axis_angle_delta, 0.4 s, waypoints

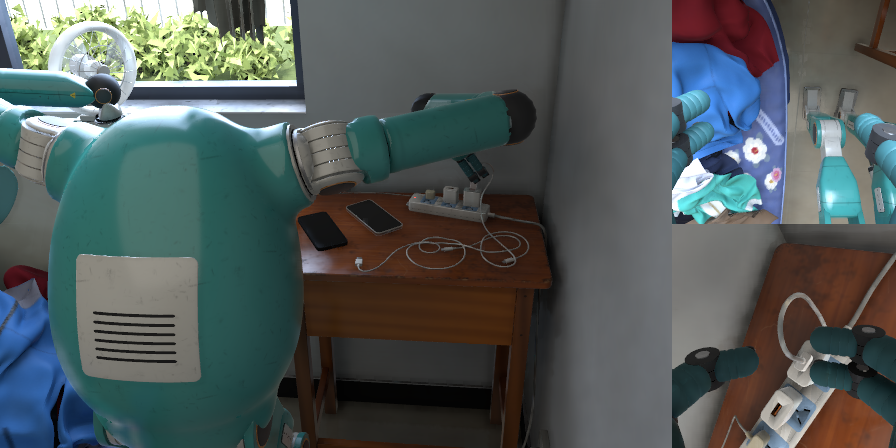R 565 -500 868, 43 -48 -76, -89 -35 -29, 30, tips 0 -24 129, 12 23 131, -12 23 130. L 369 276 892, 0 0 -100, 1 -100 0, 95, tips 0 57 146, 12 -56 146, -12 -56 146. Base. Camera -945 -409 1585, 86 14 -50, 13 -99 -5

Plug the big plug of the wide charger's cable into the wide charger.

right position: 1.5 -0.4 1.5; rotation: 0.71 0.35 -0.61 34.2; gripper: 3.0; index: 0.0 0.1 0.0; middle: 0.0 0.0 0.0
left position: 0.1 0.0 0.0; rotation: 0.02 0.11 -0.99 0.5; gripper: 9.6; thumb: 0.0 0.0 0.1; index: 0.0 0.0 0.0; middle: 0.0 0.0 0.0
base: 0.0 0.0 0.0
